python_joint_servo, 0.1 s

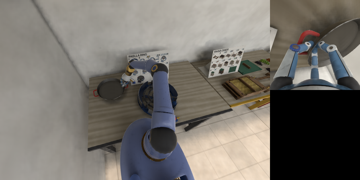R joints 23 74 44 65 -21 55 -90, 638 95 45, -5 42 -90, -12 90 43, 0, tips 0 -12 147, 5 1 145, -5 1 145. Torso joints 594. Base. Camera 12 133 809, 57 -15 -81, -25 -97 0
arm.servo_j([0.397, 1.299, 0.765, 1.132, -0.370, 0.961, -1.574])
arm.gripper.move(0.000)
arm.move_thumb(0.000, -0.012, 0.147)
arm.move_index(0.005, 0.001, 0.145)
arm.move_middle(-0.005, 0.001, 0.145)
torso.move(0.594)
base.move(0.000, 0.000, 0.000)

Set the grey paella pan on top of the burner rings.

arm.servo_j([0.463, 1.240, 0.792, 1.203, -0.346, 0.975, -1.587])
arm.gripper.move(0.028)
arm.move_thumb(0.000, 0.013, 0.130)
arm.move_index(-0.022, -0.013, 0.121)
arm.move_middle(0.023, -0.013, 0.120)
